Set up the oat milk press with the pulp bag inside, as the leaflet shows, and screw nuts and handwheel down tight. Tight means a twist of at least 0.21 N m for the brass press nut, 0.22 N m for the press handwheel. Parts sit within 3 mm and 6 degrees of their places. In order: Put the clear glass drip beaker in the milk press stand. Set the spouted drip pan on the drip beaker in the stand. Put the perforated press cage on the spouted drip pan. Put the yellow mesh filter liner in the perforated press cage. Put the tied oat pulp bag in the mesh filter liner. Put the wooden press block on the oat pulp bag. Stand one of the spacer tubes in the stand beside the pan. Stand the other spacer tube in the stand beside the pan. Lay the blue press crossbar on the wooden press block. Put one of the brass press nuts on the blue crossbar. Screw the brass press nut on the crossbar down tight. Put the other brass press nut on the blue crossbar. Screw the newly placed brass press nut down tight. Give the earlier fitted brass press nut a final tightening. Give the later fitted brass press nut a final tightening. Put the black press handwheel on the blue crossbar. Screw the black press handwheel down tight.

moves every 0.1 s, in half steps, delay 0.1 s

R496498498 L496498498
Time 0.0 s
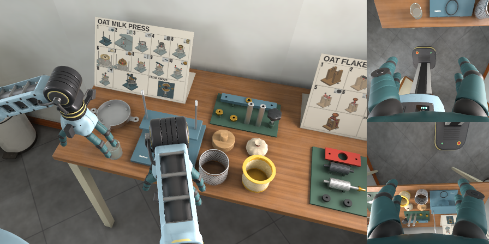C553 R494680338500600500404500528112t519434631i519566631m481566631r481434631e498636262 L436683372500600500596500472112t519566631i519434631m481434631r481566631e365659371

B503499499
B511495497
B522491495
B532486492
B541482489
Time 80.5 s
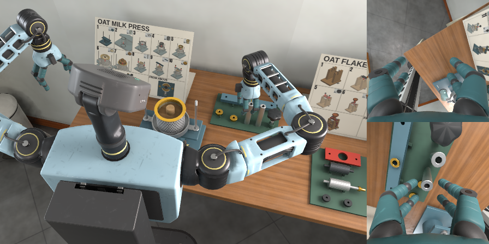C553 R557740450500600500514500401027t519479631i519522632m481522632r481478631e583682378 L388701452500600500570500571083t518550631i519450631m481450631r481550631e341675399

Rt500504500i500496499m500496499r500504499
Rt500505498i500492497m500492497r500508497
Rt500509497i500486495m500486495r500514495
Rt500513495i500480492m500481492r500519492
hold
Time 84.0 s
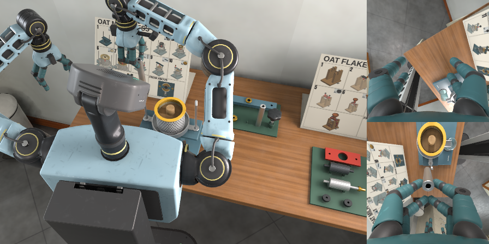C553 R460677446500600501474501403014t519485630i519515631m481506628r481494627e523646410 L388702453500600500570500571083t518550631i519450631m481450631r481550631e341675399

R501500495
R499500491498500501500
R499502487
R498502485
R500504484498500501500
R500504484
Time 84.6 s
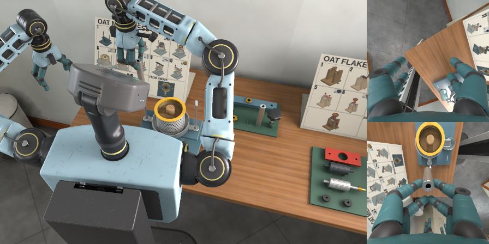C553 R459677444500600500474500403014t519485630i519515631m481506628r481494627e524646410 L388702453500600500570500571083t518550631i519450631m481450631r481550631e341675399

R501506486497500499500
R500508488
R500512493
R500514496
R501514495
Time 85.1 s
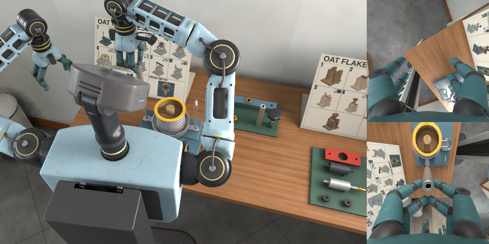C553 R459679442500600498474498403014t519485630i519515631m481506628r481494627e524647410 L388702453500600500570500571083t518550631i519450631m481450631r481550631e341675399

R501512495
R502512492
R502512492
R502512492
R500512493
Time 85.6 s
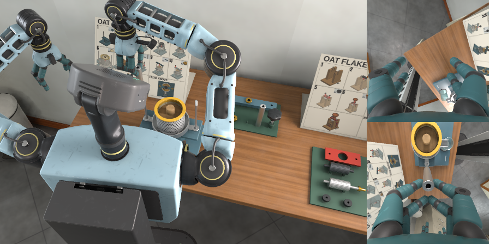C553 R458682441500600498474499403014t519486630i519516631m481506628r481494627e526648411 L388702453500600500570500571083t518550631i519450631m481450631r481550631e341675399

R501512495
R501512495
R502512496
R502512496
hold
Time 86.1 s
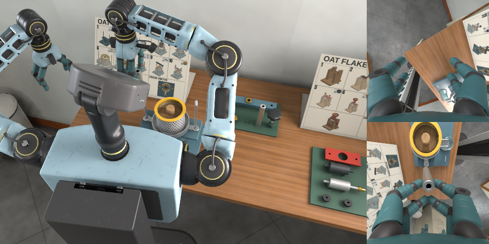C553 R458685441500600499474499403014t519486630i519516631m481506628r481494627e526648411 L388702453500600500570500571083t518550631i519450631m481450631r481550631e341675399

hold
hold
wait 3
R504500495
hold
hold
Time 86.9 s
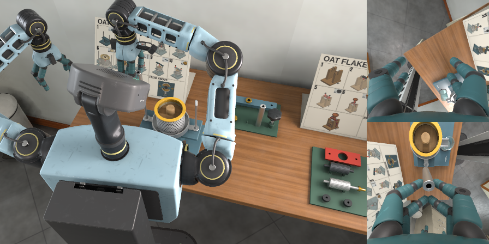C553 R458686441500600499474499403014t519486630i519516631m481506628r481494627e527649411 L388702453500600500570500571083t518550631i519450631m481450631r481550631e341675399

hold
R503508501
R504522502
R503542505
R505558504
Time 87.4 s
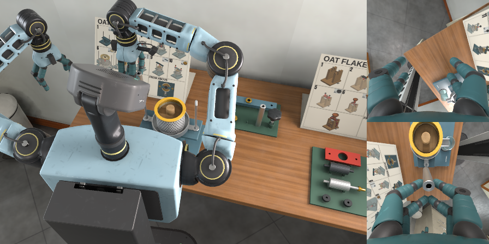C553 R459689441500600498474498403014t519486630i519516631m481506628r481494627e527650412 L388702452500600500570500571083t518550631i519450631m481450631r481550631e341675399

R503572501t500511496i500480491
R503582498
R502586496
R502586496
R502582496
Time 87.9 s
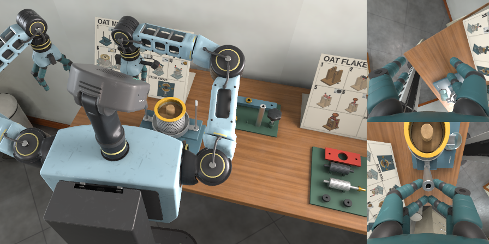C553 R459706442500600498474498403014t519485630i519515631m481506628r481494627e530656415 L388702453500600500570500571083t518550631i519450631m481450631r481550631e341675399

R502574496
R502558496
R502540496
R501522497
hold
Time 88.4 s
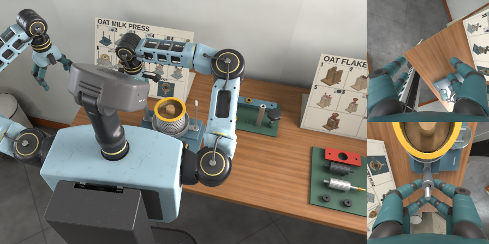C553 R459718442500600498474498403014t519485630i519515631m481506628r481494627e531661416 L388702453500600500570500571083t518550631i519450631m481450631r481550631e341675399

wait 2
Rt500509497i500485494m500493497r500507497
Rt500503499i500495498m500498499r500502499
Rt500499500i500501500m500501500r500499500
R502496496t500497500i500503500m500503500r500497500
R502484496t500495500i500505500m500505500r500495500
R505468497t500486500i500514500m500517502r500483502
R515452493501498502500t500488500i500511500m500518503r500482503
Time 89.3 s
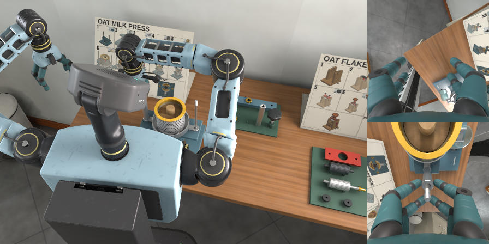C553 R459716442500600498474498403027t519478631i519521631m481513628r481488628e531661416 L388702453500600500570500571083t518550631i519450631m481450631r481550631e341675399

R533444489501496502500t500493500m500515502r500484502
R571442482500494500500m500509501r500491501
R610444480500490500500r500495501
R643456488500488500500
R658470502500486500500e617506443
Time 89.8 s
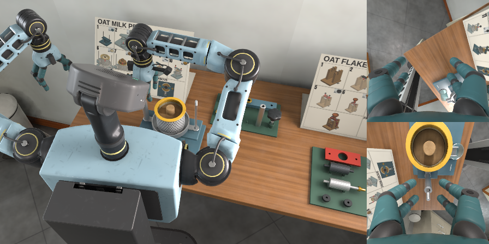C553 R474705439499600499479499402042t519471631i519529631m481528631r481472631e545657410 L388702453500600500570500571083t518550631i519450631m481450631r481550631e341675399

R664488519499484498500r500499500
R662504532499482498500
R661518538499480498500
R661530538501480497500
R665540528501480497500
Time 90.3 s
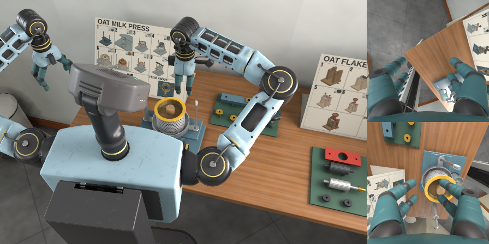C553 R506706446498600499492499400042t519471631i519529631m481528631r481471631e566664398 L388702453500600500570500571083t518550631i519450631m481450631r481550631e341675399

R666546518501480497500
R665550505501482497500
R662554497502482496500e556538423
R661558491502484496500e549538423
R658560490501484497500e541536426
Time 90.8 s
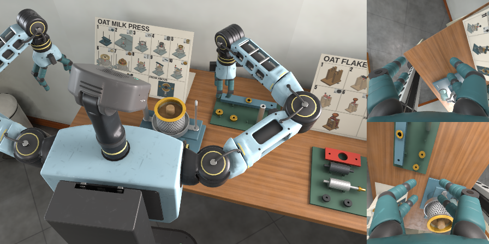C553 R540716448499600500505500400042t519471631i519529631m481528631r481471631e579672383 L388702452500600500570500571083t518550631i519450631m481450631r481550631e341675399

R652560492501486497500e531534439
R641558496501488497500e522528451
R611546498501492497500e514520468
R578534497e507514481
R545518496e504508491
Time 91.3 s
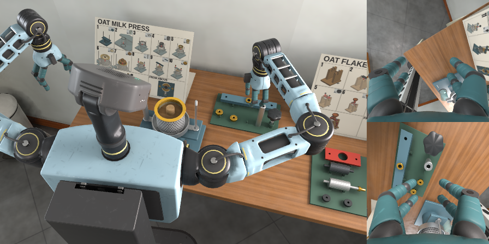C553 R566726448499600500513500401042t519471631i519529631m481528631r481471631e584678373 L389702452500600500570500571083t518550631i519450631m481450631r481550631e341674399

Re501500497
hold
hold
R499500498
hold
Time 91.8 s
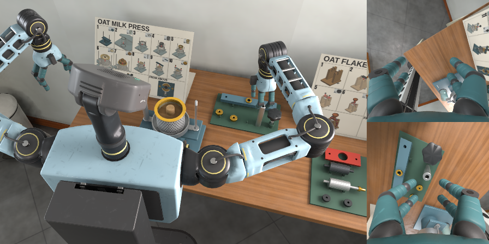C553 R568727447500600500513500401042t519471631i519529631m481528631r481471631e584678372 L388702452500600500570500571083t518550631i519450631m481450631r481550631e341675399

R499506498
R499520498
R499536498500498500500
R499552498
R499556498
R499552498
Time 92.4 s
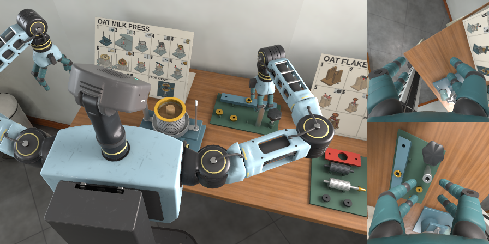C553 R568734448500600500513500401042t519471631i519529631m481528631r481471631e584680373 L388702452500600500570500571083t518550631i519450631m481450631r481550631e341675399

R499538498
hold
R501508497
hold
hold
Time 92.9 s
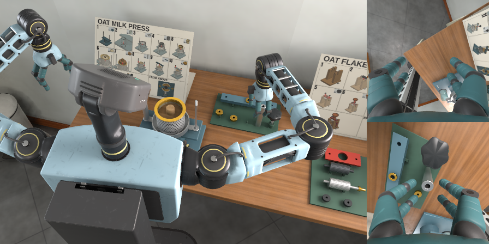C553 R568740448500600500514500401042t519471631i519529631m481528631r481471631e584681373 L388702452500600500570500571083t518550631i519450631m481450631r481550631e341675399

hold
R499498498
hold
R497498499
R496498500
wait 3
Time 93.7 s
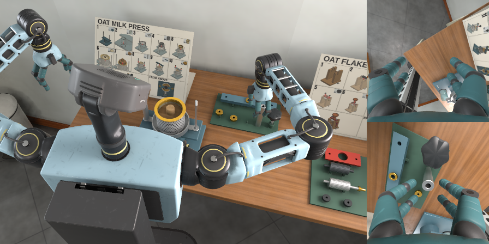C553 R568740448500600500514500401042t519471631i519529631m481528631r481471631e584681373 L388702452500600500570500571083t518550631i519450631m481450631r481550631e341675399

hold
Rt500511500i500489500m500489500r500512500
hold
Rt500511500i500488500m500489500r500512500
Rt500510500i500489500m500490500r500511500
Rt500503499i500495499m500496499r500505498
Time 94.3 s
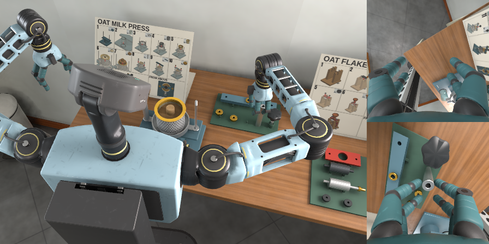C553 R568740448500600500514500401017t519484631i519517631m481516631r481484631e584681373 L388702452500600500570500571083t518550631i519450631m481450631r481550631e341675399

Rt500507497i500489495m500490496r500511495
Rt500511495i500482491m500485493r500516492
Ri500482492m500485493
R501490497t500512496i500482493m500490496r500510496
R501476497
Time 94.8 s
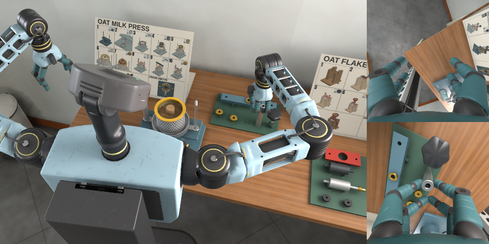C553 R568740448500600500514500401014t519485630i519515630m481507627r481495627e584681373 L388702453500600500570500571083t518550631i519450631m481450631r481550631e341675399

R493456497500502500500
R482438494500504500500i500482492
R459420490500508500500
R430406484500512500500
R405396478500516500500
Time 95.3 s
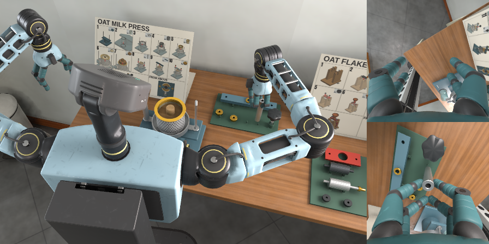C553 R563727447500600501510501400014t519485630i519516631m481507628r481495627e584678373 L388702452500600500570500571083t518550631i519450631m481450631r481550631e341675399

R389392476500520500500
R384392475498524501500e479456539
R381394474498524501500e473448544
R381394474498524501500
R380394472498524501500
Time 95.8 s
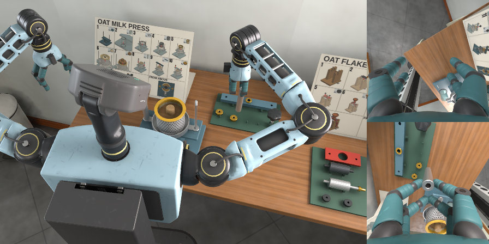C553 R540705442500600501494501400014t519485630i519516631m481507628r481495627e580670380 L388702453500600500570500571083t518550631i519450631m481450631r481550631e341675399

R380396472498524501500
R380394472498524501500
R382398471498520501500e438424545
R386406471498518501500e434418533
R403422472498514501500e440428525
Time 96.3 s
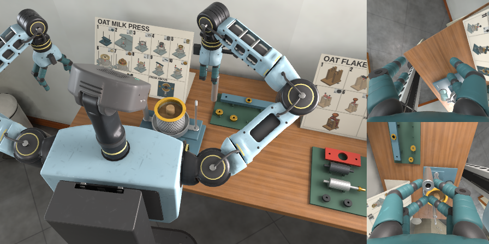C553 R515685437501600501479501402014t519485630i519516631m481507628r481495627e569656389 L388702453500600500570500571083t518550631i519450631m481450631r481550631e341675399

R427442476e454450516
R455464483
hold
hold
hold
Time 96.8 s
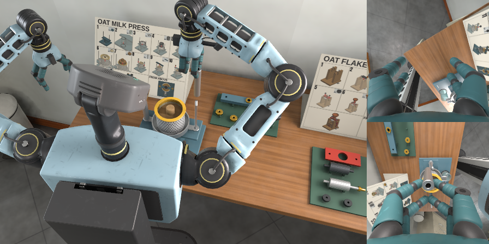C553 R505677434500600500475500403014t519485630i519516631m481507628r481495627e563649392 L388702453500600500570500571083t518550631i519450631m481450631r481550631e341675399

hold
R501498497
hold
R501500495
R499502491
R499502487
R498502485
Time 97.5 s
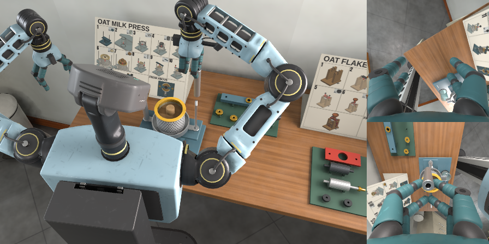C553 R505677434500600500475500403014t519485630i519516631m481507628r481495627e563649391 L388702453500600500570500571083t518550631i519450631m481450631r481550631e341675399

R498502485
R498504485
R498504485
R498504485
R500506488
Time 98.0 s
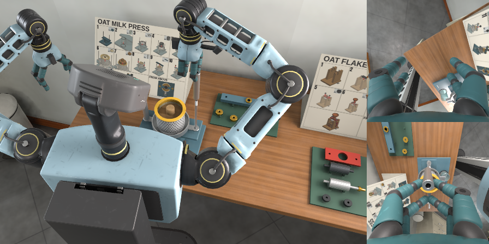C553 R505678431500600500475500403014t519485630i519516631m481507628r481495627e564649391 L388702453500600500570500571083t518550631i519450631m481450631r481550631e341675399

R499510491
R501512495
R500514496499500498500
R500514496
R502498499500500500500
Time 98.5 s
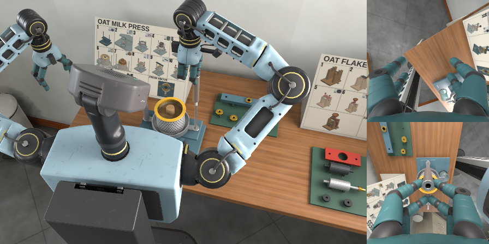C553 R504680430501600500475500403014t519485630i519515630m481507628r481495627e564650391 L388702452500600500570500571083t518550631i519450631m481450631r481550631e341675399

hold
hold
hold
hold
hold
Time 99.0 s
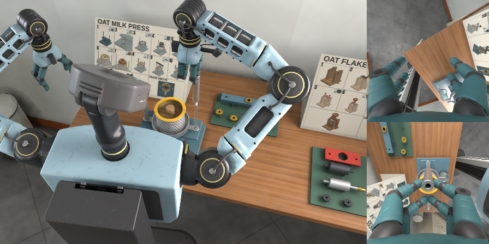C553 R505680430500600500475500403014t519485630i519515630m481507628r481495627e565650390 L388702453500600500570500571083t518550631i519450631m481450631r481550631e341675399

R501496497
R501492497
R501490497
R501488497
R503490505
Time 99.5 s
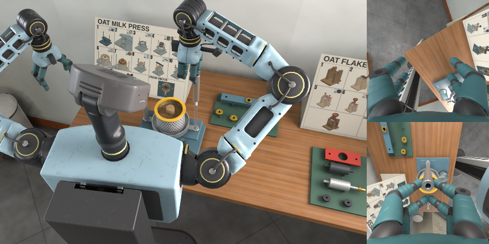C553 R504679430500600500475500403014t519485630i519515630m481507628r481495627e564650390 L388702453500600500570500571083t518550631i519450631m481450631r481550631e341675399

R506492513
R507496519
R507498519e492492502
hold
R503498505
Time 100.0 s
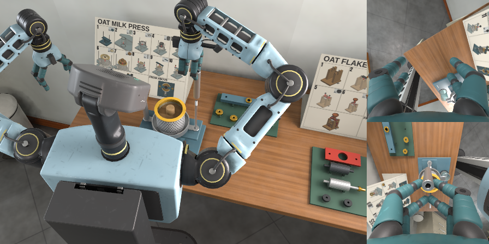C553 R505678434500600500475500403014t519485630i519515630m481507628r481495627e563649391 L388702453500600500570500571083t518550631i519450631m481450631r481550631e341675399

hold
hold
hold
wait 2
R502500496
hold
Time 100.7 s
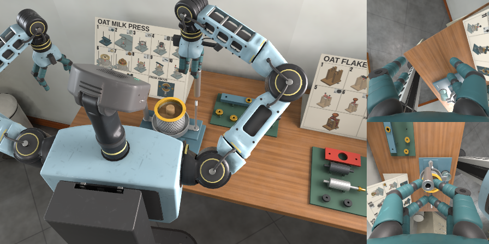C553 R505678434500600500475500403014t519485630i519515630m481507628r481495627e563648391 L388702453500600500570500571083t518550631i519450631m481450631r481550631e341675399

hold
R502500496
hold
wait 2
R500498496
R500500493
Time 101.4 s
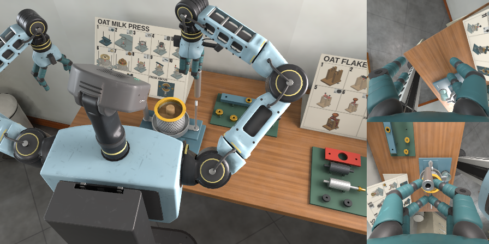C553 R506678434500600500475500403014t519485630i519515630m481507628r481495627e563649391 L388702453500600500570500571083t518550631i519450631m481450631r481550631e341675399

R500500488
R499502487
R498502485499500498500
R497502483
R497502483
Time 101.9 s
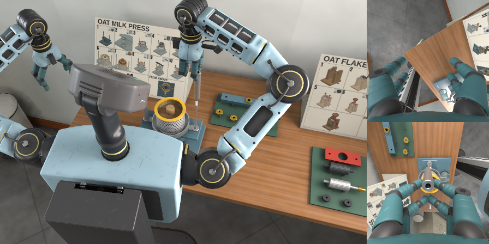C553 R505678432501600500475500403014t519485630i519515630m481507628r481495627e564649390 L388702452500600500570500571083t518550631i519450631m481450631r481550631e341675399

R498504485
R499506487
R501508490
R501510495
R501512497
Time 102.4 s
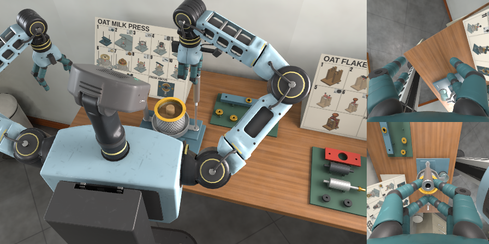C553 R505680430501600500475500403014t519485630i519515630m481507628r481495627e565649390 L388702452500600500570500571083t518550631i519450631m481450631r481550631e341675399

R500512496
R500512493
R500512493
R500512493
R500512493
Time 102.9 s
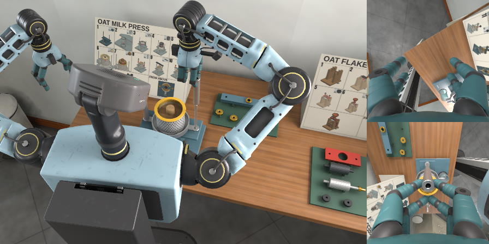C553 R505683429501600499475500403014t519485630i519515630m481507628r481495627e565650390 L388702452500600500570500571083t518550631i519450631m481450631r481550631e341675399

R500512493
R501512495
R500512496
R500512496
R501512497
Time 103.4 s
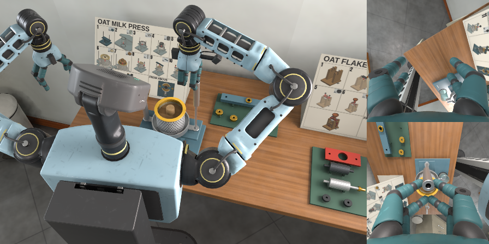C553 R504685429501600500475500403014t519485630i519515630m481507628r481495627e566651390 L388702453500600500570500571083t518550631i519450631m481450631r481550631e341675399

R501510497
hold
hold
hold
hold
R503508501
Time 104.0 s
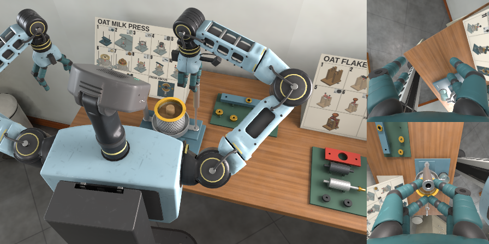C553 R504687429501600500475500403014t519485630i519515630m481507628r481495627e566652390 L388702453500600500570500571083t518550631i519450631m481450631r481550631e341675399

R502520503
R503542505
R504560502
R503574501
R502582496e513526502
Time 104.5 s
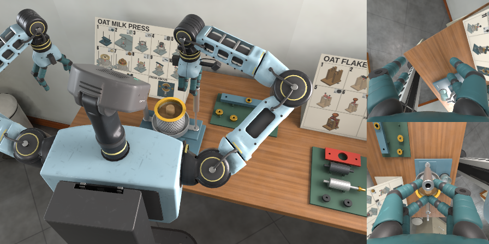C553 R505696430501600499475500403014t519485630i519515630m481507628r481495627e568655391 L388702453500600500570500571083t518550631i519450631m481450631r481550631e341675399

R501584497e511524503
R501586497
R501582497
R501576497
R501558497
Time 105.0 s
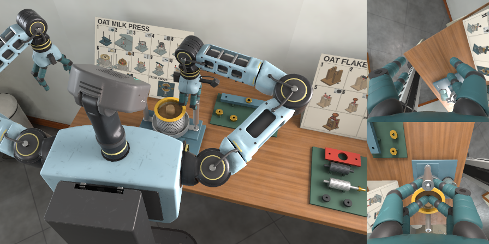C553 R505713430501600499475499403014t519485630i519515630m481507628r481495627e570661392 L388702453500600500570500571083t518550631i519450631m481450631r481550631e341675399

R501538497
R501520497
R501508497
hold
hold
hold
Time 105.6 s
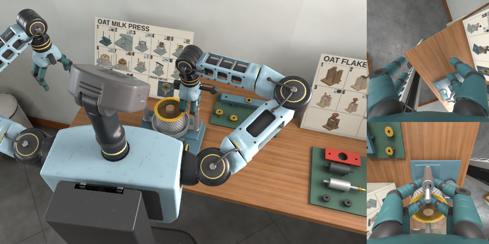C553 R505718430501600499475500403014t519485630i519515630m481507628r481495627e570663392 L388702452500600500570500571083t518550631i519450631m481450631r481550631e341675399

Rt500506498i500491497m500495498r500504498
R501502497501502502500t500501500i500501500m500501500r500501500
Rt500498500i500502500m500502500r500498500
R501498497t500496500i500504500m500504500r500496500
R501486497498500501500t500489500i500510500m500512501r500486501
R502468496t500477500i500521500m500525503r500473503
R512454493t500482500i500517500m500524502r500475503
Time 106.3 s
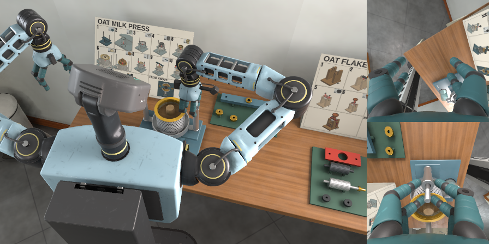C553 R505717430500600499474499403037t519473631i519526631m481519629r481482629e571662392 L388702453500600500570500571083t518550631i519450631m481450631r481550631e341675399

R529448490t500490500i500511500m500518502r500482502
R562456483r500490501
R593470483
R614500499m500502500
R621528522e541538440
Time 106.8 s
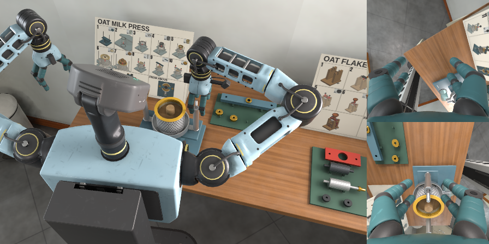C553 R517709428500600499474499403057t519463631i519537631m481536631r481464631e578665382 L388702452500600500570500571083t518550631i519450631m481450631r481550631e341675399

R617556553
R611572575502500499500
R605582591
R603586596
R604588598
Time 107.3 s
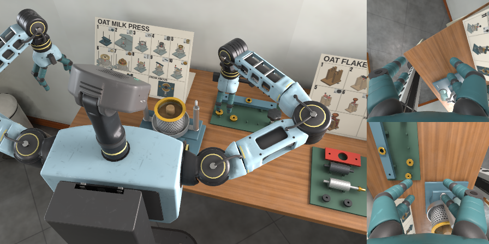C553 R540723443499600499474498403057t519463631i519537631m481537631r481463631e581672379 L388702453500600500570500571083t518550631i519450631m481450631r481550631e341675399

R603588599
R602590597
R598590599
R595586594e462522568
R586578588e456524569
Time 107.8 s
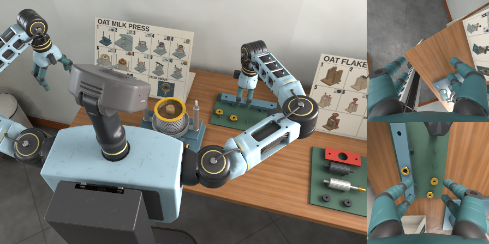C553 R560741464498600498475498403057t519463631i519537631m481537631r481463631e576677390 L388702452500600500570500571083t518550631i519450631m481450631r481550631e341675399

R569560568e460524557
R548542548
R527524526
hold
hold
